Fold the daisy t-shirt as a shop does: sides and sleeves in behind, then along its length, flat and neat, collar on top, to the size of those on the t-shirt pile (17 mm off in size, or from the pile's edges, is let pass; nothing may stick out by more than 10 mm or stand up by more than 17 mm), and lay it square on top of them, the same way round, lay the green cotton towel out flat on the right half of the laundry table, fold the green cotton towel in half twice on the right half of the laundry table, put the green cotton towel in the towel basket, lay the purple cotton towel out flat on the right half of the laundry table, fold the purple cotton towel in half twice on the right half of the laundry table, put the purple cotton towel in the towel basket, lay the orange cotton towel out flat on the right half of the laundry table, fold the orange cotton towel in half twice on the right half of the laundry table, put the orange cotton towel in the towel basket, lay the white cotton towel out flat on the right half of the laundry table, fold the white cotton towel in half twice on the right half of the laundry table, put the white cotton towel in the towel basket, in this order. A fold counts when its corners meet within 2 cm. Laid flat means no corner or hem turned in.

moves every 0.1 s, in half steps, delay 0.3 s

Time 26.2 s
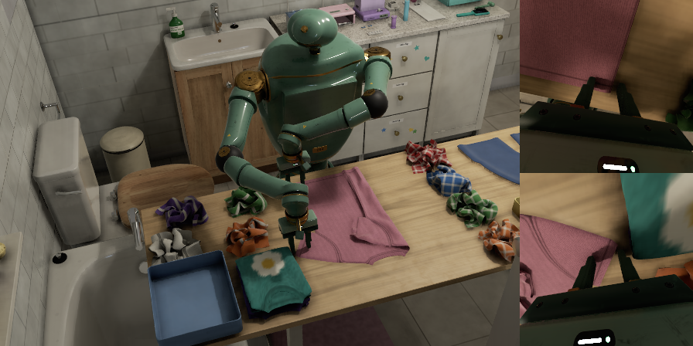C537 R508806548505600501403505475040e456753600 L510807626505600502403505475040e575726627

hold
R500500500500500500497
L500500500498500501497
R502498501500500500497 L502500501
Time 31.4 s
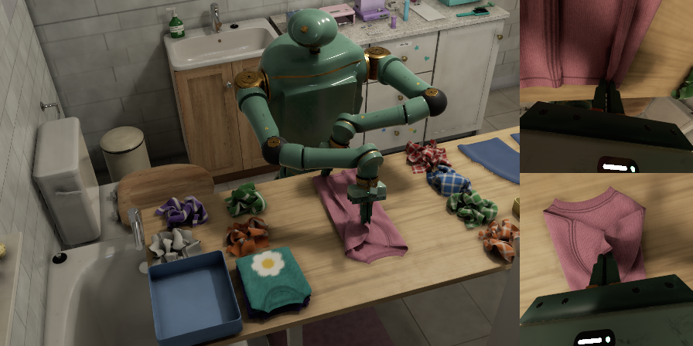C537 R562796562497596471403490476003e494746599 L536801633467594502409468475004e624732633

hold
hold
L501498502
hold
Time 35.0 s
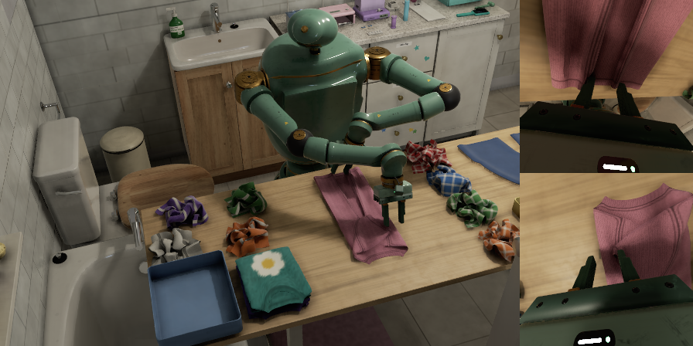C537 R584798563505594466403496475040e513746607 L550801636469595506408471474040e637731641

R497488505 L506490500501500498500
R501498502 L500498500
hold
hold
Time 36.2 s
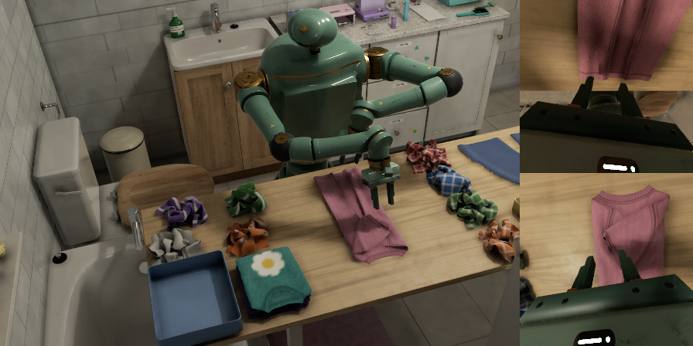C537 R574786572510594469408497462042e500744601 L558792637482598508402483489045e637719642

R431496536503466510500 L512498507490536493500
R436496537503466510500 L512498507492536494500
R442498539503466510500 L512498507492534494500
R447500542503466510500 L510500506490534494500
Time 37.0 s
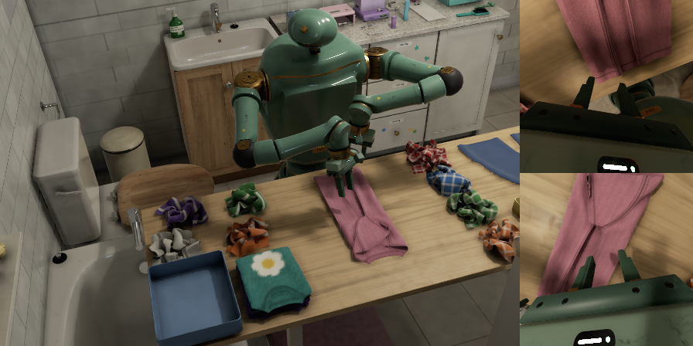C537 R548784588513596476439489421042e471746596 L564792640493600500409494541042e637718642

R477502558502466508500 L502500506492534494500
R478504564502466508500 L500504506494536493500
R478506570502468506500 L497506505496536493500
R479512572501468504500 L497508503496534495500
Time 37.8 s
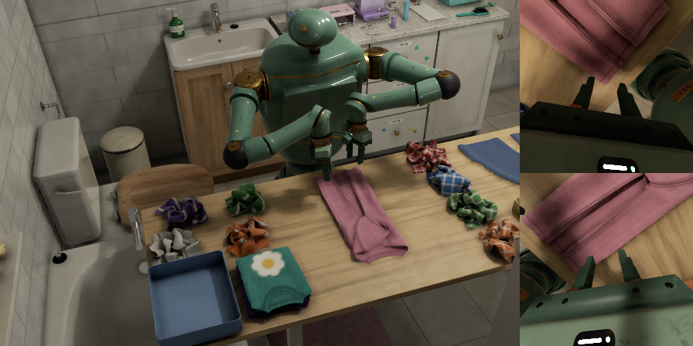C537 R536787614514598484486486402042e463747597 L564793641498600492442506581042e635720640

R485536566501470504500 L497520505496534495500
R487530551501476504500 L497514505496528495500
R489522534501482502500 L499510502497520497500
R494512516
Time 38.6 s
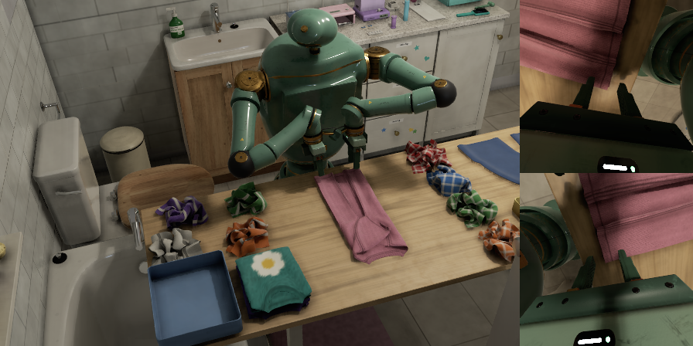C537 R531799635513599490520487403042e465759601 L564799642501599488478512597042e632727637

hold
R500506500 L498504501
R499512498 L498510501e498516499
R499518498501498502500 L498516501e498520499
R499522498 L500518500e498522501
R500524500 L500522500
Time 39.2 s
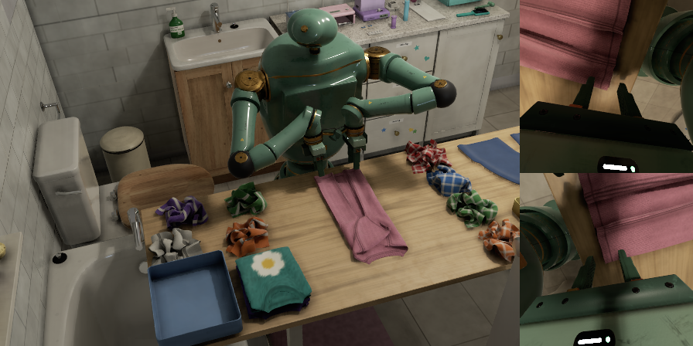C537 R532799634513599490520488403042e465759601 L563800642501599488478512597042e632727637

R498524501 L500522500499502498500
R500518500 L498518501
R500512500 L498512501500500500500
R500506500
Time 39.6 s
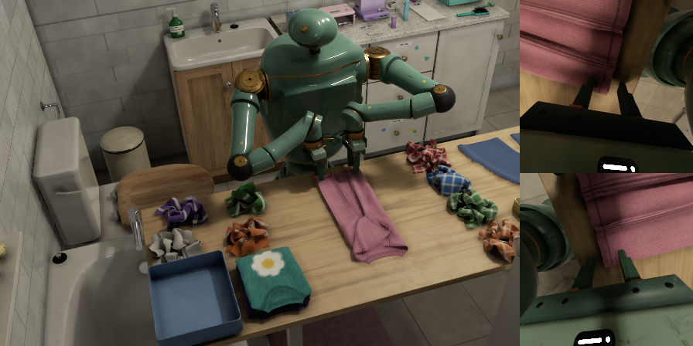C537 R532804634512599491521488403042e464763603 L563804642501599488478512597042e632732637

hold
hold
R501502498502500499497 L499500498500500500497
R503502495 L501500496
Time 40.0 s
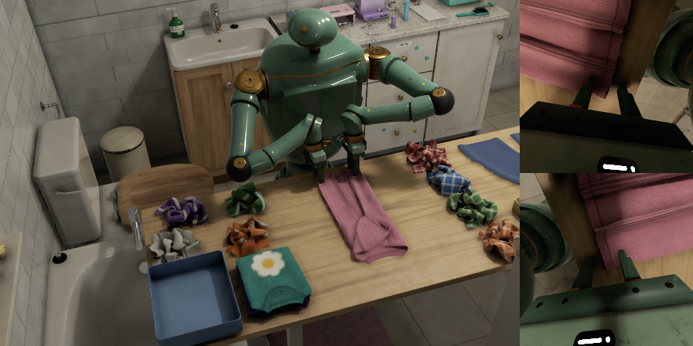C537 R532806634513599491521488403042e463766604 L563806642502599488478512597042e631734637

R504502493 L502500493500500500497
R502500493498500501497 L504500493
R504500491e497508505 L502500493500500500497
R502500491499500498497e495508505 L501498496
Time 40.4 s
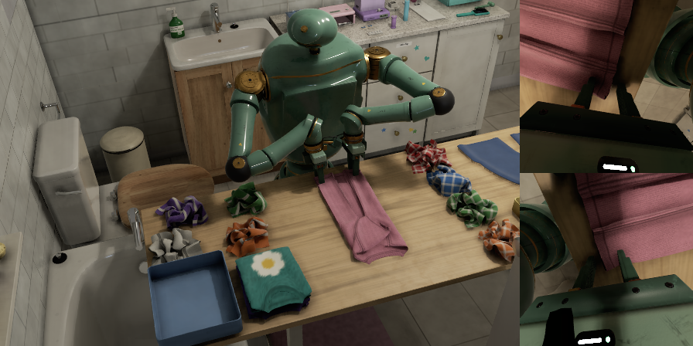C537 R532806633513599492522489403040e462766604 L563806641502599488478512597036e632734637

R502500493e496504501 L502498493500500500497
R502498493500500500497 L504498493
R504498491 L504498493500500500497
R502498493498500501497 L502500493
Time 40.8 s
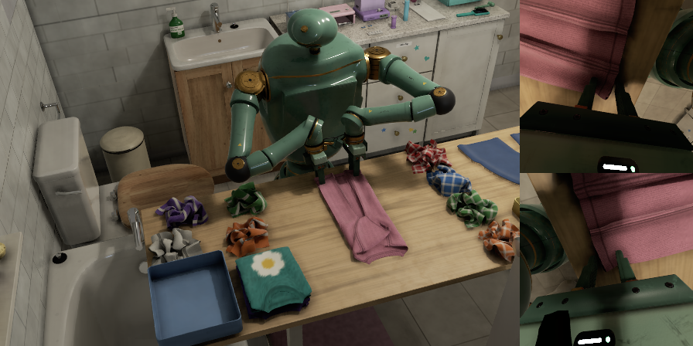C537 R532806632513599492521489403034e462767605 L564806640502599488479512597030e632734638

L501500496500500500497
R500498500499500498497 L500500500
L499500502500500500497
R500500500500500500497
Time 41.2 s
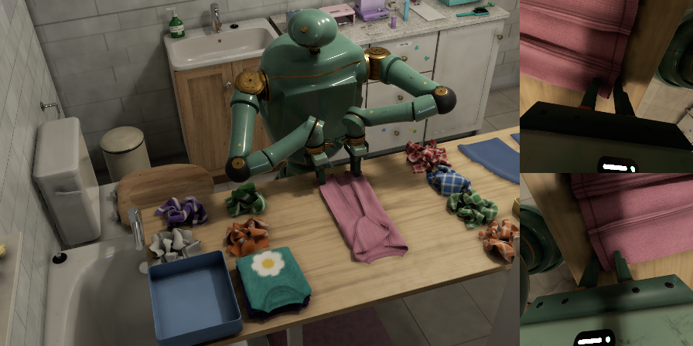C537 R533806630512599491522488403027e462766604 L565806638502599488479512597024e633734638

L501500502500500500497
R500500500500500500497
L500500500500500500497
R499500502500500500497
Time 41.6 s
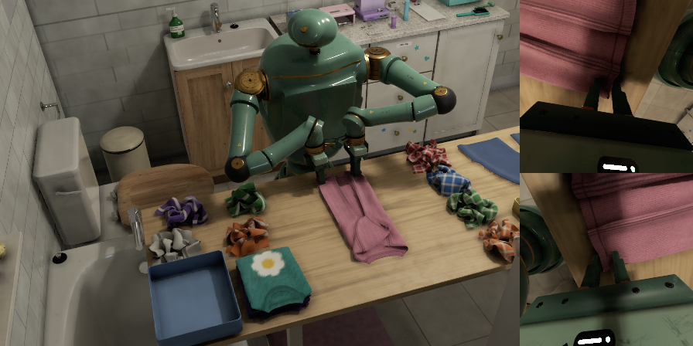C537 R533806630513599491521488403022e462766604 L564806638502599488478512597018e633734638

L500500500500500500497
R501500502500500500497
L500500500500500500497
R500500500500500500497
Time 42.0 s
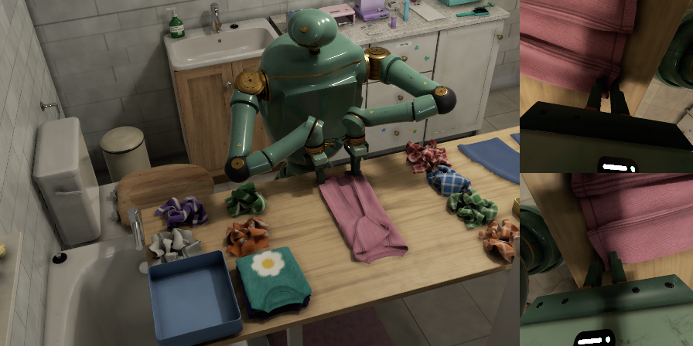C537 R533806630513599491521488403016e462766604 L564806638502599488478512597013e633734638

L499500502500500500497
R500500500500500500497
L500500500500500500497
R500500500500500500497
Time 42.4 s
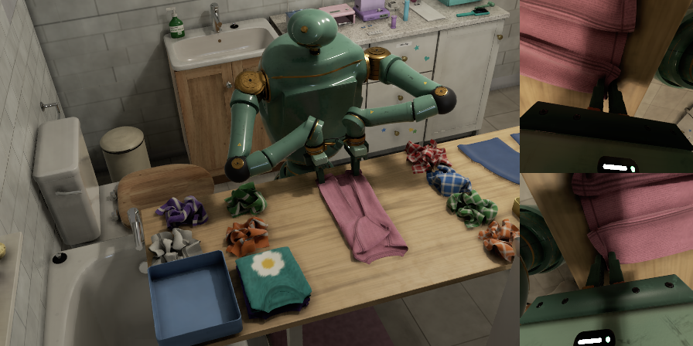C537 R533806630513599491522488403010e462766604 L565806638501599488478512597005e633734638

hold
hold
hold
L501500502500500500504
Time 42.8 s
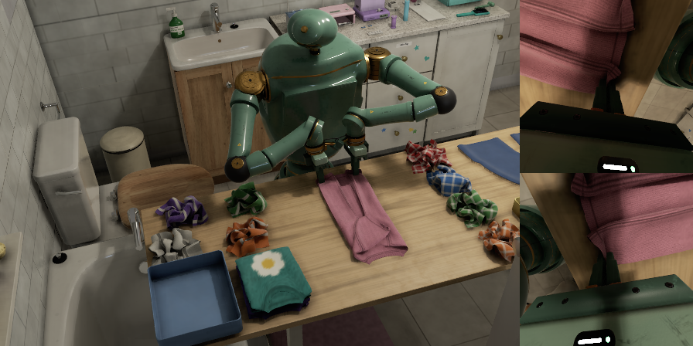C537 R533806630513599491522488403004e462766604 L564806638501599488478512597003e633734638

R500500500500500500504
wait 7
R500502500
hold
L500500500
hold
R498498501 L500496500
R499486498502500501500 L499482498502500499500
R500470494 L500466494504500501500
R504452484504500501500 L503450481504500501500
R508440475507500502500e505452480 L506442469505500503500
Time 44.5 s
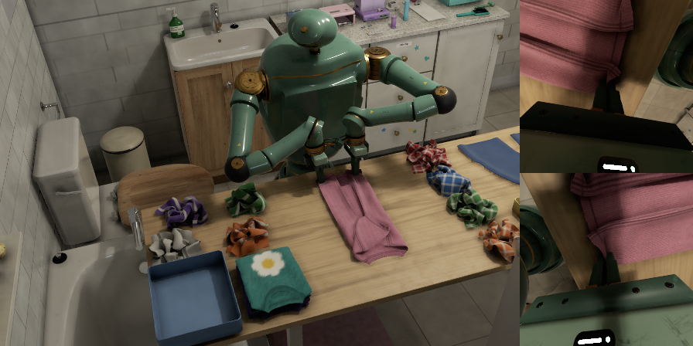C537 R533806630513599491522488403004e461766604 L564806638501599488478512597004e633733638

R510438462e503452482 L508442462505500503500
R512444453504500501500 L511446457
R513452449 L511452451502500501500
R512458445502500501500 L512458445
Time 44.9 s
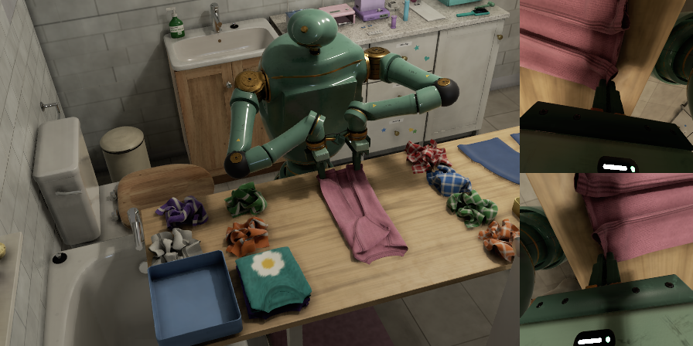C537 R533797626512599495522492403004e462758600 L565797634500600491478508597004e635726640

R515462442 L514462438501500504500
R518466439e509482493 L515466436
R518470439e511488495 L517470435
R514476438e510490497 L517476435499500502500
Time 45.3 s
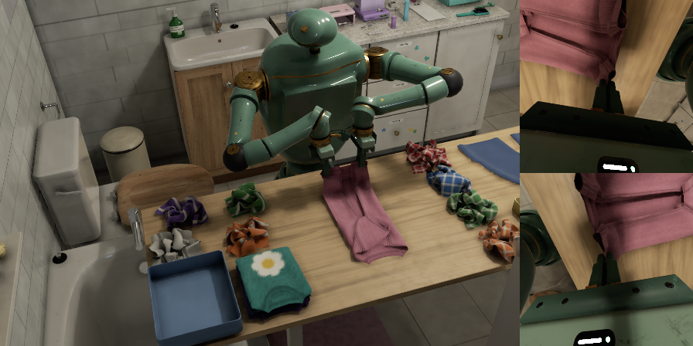C537 R536786615511599497522495403004e462749598 L567786624499600494478506597004e638719642

R513480434e510492497 L517478433
R514484432e512496499 L514482432499500502500
R514488432e516500498 L514486432
R516490431e520502498 L517488429496500501500
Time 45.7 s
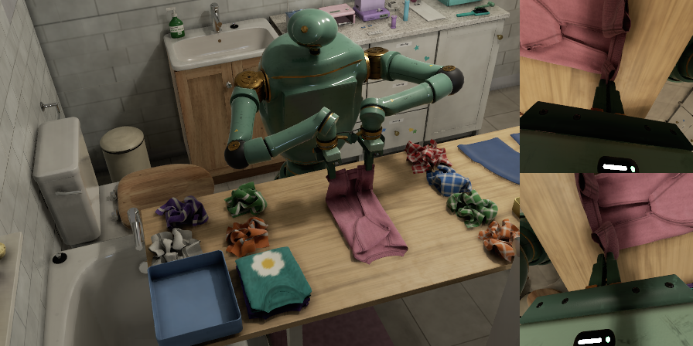C537 R539780602511599498522496403004e464746597 L571780610497600495478505598004e638718643

R514500432498502499500 L517496429494500502500
R514508432495502497500 L516502425494500502500
R516516431493500498500 L514510425494500502500
R517518429493500498500 L513516426492500500500
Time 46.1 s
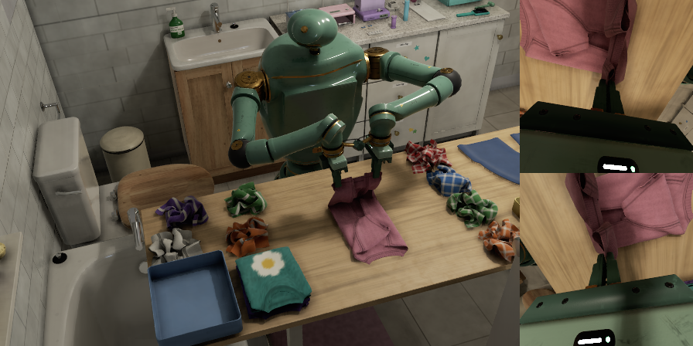C537 R542777587511599498522496403004e468745596 L574777595495600494478505598004e635719640

R518520431493500496500 L514522430492498500500
R519522433493502496500 L513526434492498500500
R517526433493502496500e536524511 L515528436490500501500
R513530434491500496500e534524511 L518530437489500499500
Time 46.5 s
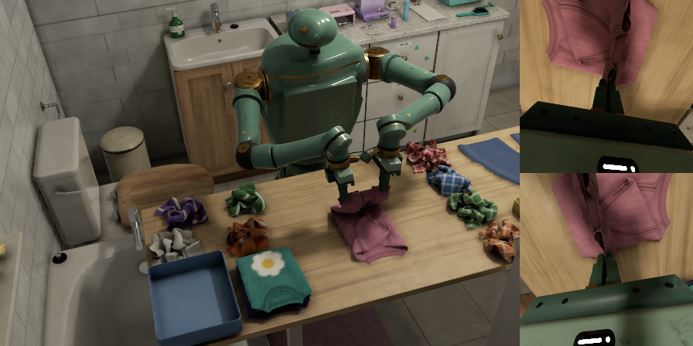C537 R546780570512599495522493403004e475749597 L577779577494599490478508597004e629725635

R514536438488500495500 L517536441489500497500
R517542441486502496500 L513544444487500497500
R515548444486502496500 L512550447487498497500
R515550450486502496500 L513552451486498496500
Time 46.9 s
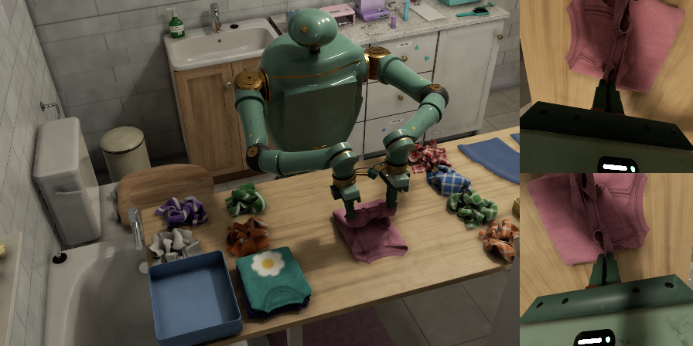C537 R549785557515599492522489403004e481752598 L581784564493599486478512597004e624729633

R513542463488500495500 L508544462489500497500
R510528476491500496500 L503530474491500498500
R506512490 L503514487
R501504498
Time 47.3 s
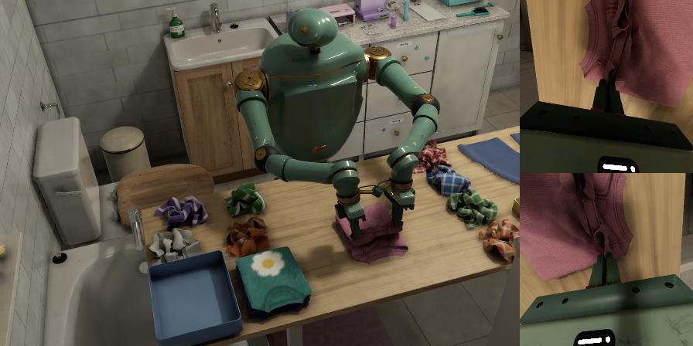C537 R552795545517597484520481404004e488755600 L584795553495598478478520595004e617736630

R500500500
hold
hold
hold
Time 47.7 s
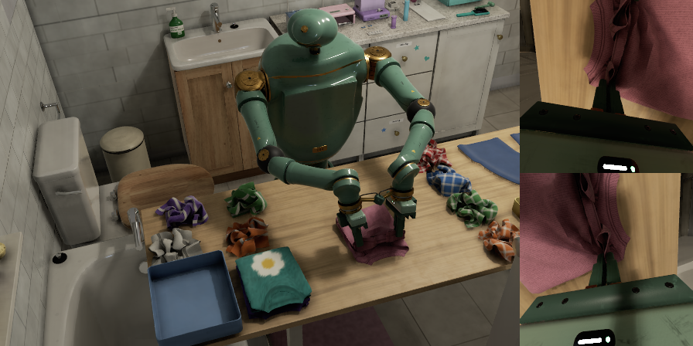C537 R553799542519596481520477405004e489756601 L584799549496597475478524595004e615739630

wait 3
R494480502 L496482501
R491460505502500499500 L495462504502500499500
R489438511504500501500 L494440510504500501500
R489424522506500500500 L493428519506500500500
R488422532507500502500 L492424531506500500500
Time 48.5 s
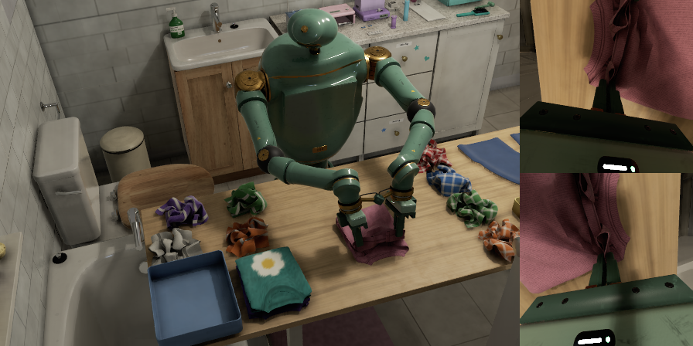C537 R553798542519596480520477405004e489756601 L584798549496597475478524595004e615739630

R487426543507500502500 L490430544507500502500
R488432553507500502500 L488434553509500502500
R487440558507500504500 L485440558508500500500
R484450563509500504500 L482446563508500500500e527454515
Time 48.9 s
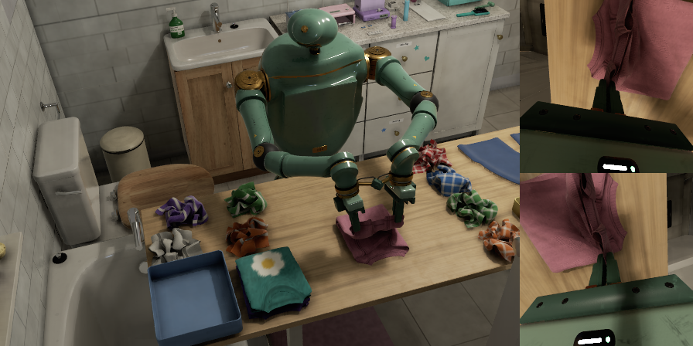C537 R551784546519597484520480404004e486751598 L582784553496597478478521595004e617731630

R482456569509500504500 L484452569508502500500
R479464574 L486460575508500500500
R478470579507500502500 L485468579508500500500
R479480581509500504500 L483480580508500500500
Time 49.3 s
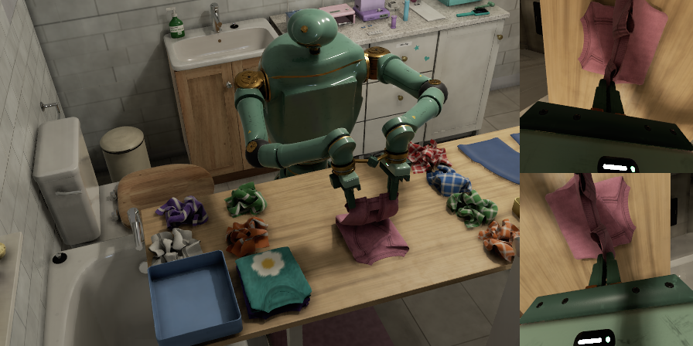C537 R548771558517598488520485403004e480745596 L579771565496598482478516596004e624723633

R481490582509500504500 L481492582508500500500
R481502582 L482506584508500500500
R479510583505498503500e473500501 L484514585
R481518580505498503500 L486520583506500498500
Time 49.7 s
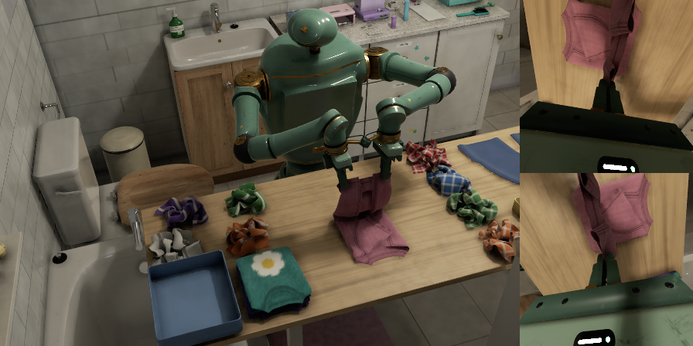C537 R544765574515598492520489403004e471739595 L576764581496599487478512597004e631715638

R484526575505500503500 L487526580506500498500
R486532575 L485532579506500498500
R486534577504500501500 L480534578
R486538575e491524505 L479540572504500499500
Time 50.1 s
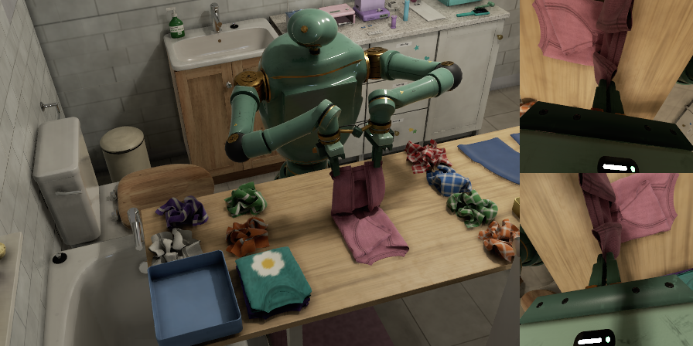C537 R540766591514599494521491403004e465739595 L573766598497599490478509597004e636713642

R484544569503500503500e497530505 L478544569
R484550563 L480552564
R485554558 L483558559502500499500
R486558554500500500500 L487560556501500498500
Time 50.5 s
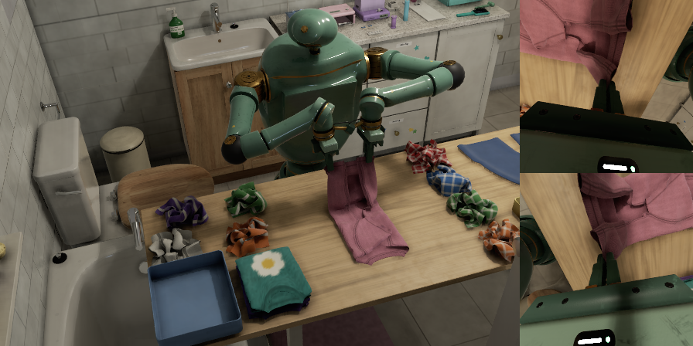C537 R537774606513599496521493403004e462742596 L570774614498600492478507597004e638714644

R487562551498500501500 L486562554
R490566546498500499500e498560521 L488568545498500499500
R492570538498500499500e495568526 L489570536
R492558525e494556524 L492556525498500499500
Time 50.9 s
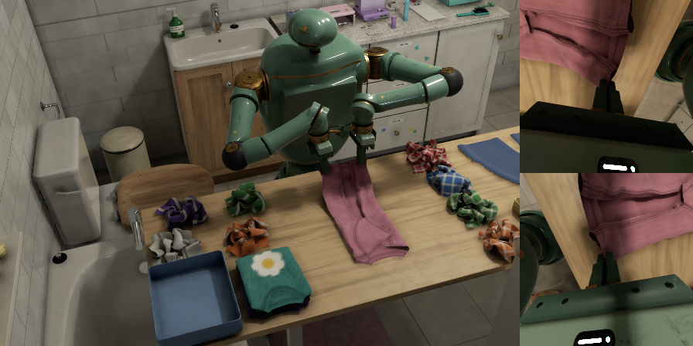C537 R534785619512599496521494402004e462749598 L566786627499600493478507597004e637720642

R496542516498500501500e495538518 L498538515
R498520507 L500518508
L501506504
hold
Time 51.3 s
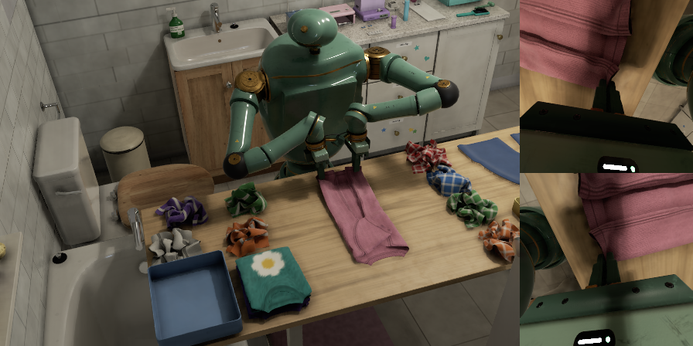C537 R532800627513599495521492403004e461762602 L564800634500600491478508597004e634729639

hold
hold
R504490493506500500500 L506490492504502501500
R507480481511500503500 L511482480511502503500
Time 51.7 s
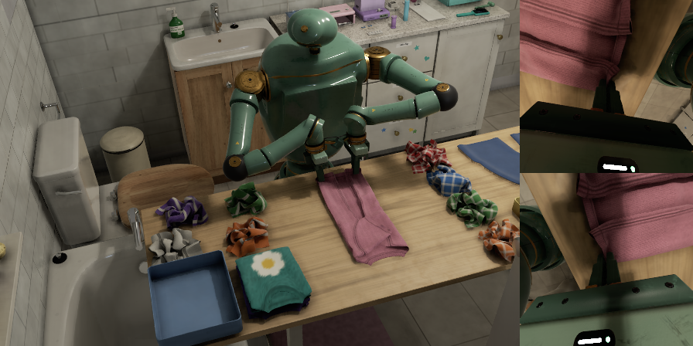C537 R532802628512599494521491403004e460764604 L564802635500600491478509597004e634731639

R509474466516500504500 L513480465516500506500
R514474454518498503500 L514480454516500506500
R515480448516498504500 L514480446516500504500
R514484446513500503500e509492493 L515482444514500504500
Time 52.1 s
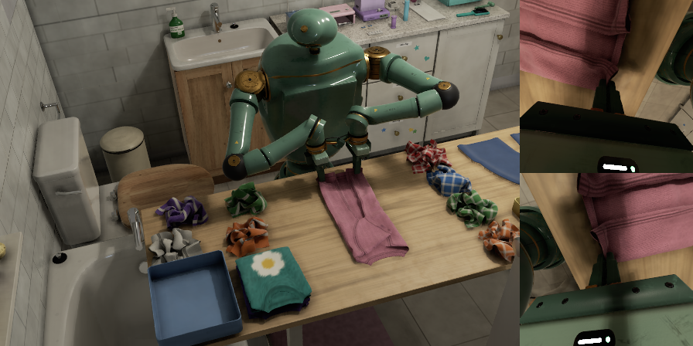C537 R533800626512599498521496402004e460762603 L565801633499600495479505598004e636730640

R513488444513500503500e509496495 L517486443512500505500
R515490444511500503500e513492496 L517486441510500506500
R515488442509500502500e519488495 L516486439509500504500
R515488442509500502500 L514488438509500504500
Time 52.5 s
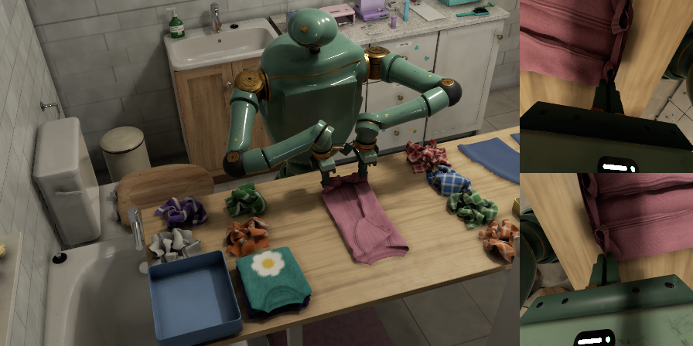C537 R536796615509599510522508403004e461759601 L568797622495600507479492597004e638729642

R514490440506500500500 L514490438505500503500
R514490440 L514490440
R513490444 L513490442499500502500
R513490444 L511490443
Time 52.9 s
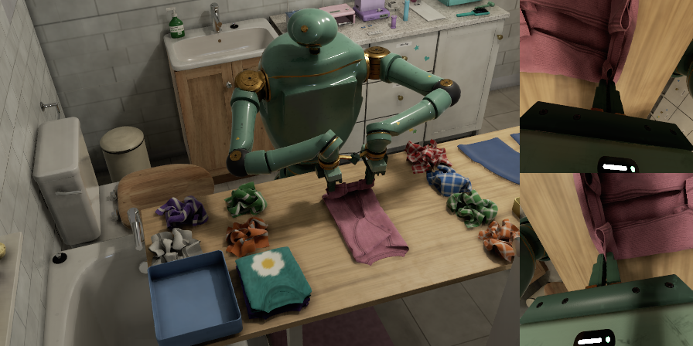C537 R539794602507598519522517404004e465756600 L571794609492599515479484596004e636729640

R513492442 L513494442
R512496440e529498498 L516494437498500501500
R512498439495500497500e531502500 L518498437494500502500
R513498436493500496500e532500502 L519500434491500498500
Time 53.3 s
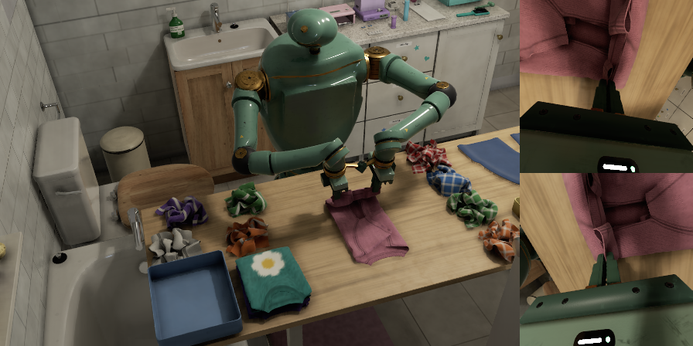C537 R542792590507598520522518404004e470753598 L574792596490598516480483596004e632729637

R515496436489502497500e532498502 L517500435487498497500
R517498435484502496500 L515498436485498498500
R515500436484502496500 L514500432485500498500
R513500436484502494500 L512502432482500497500
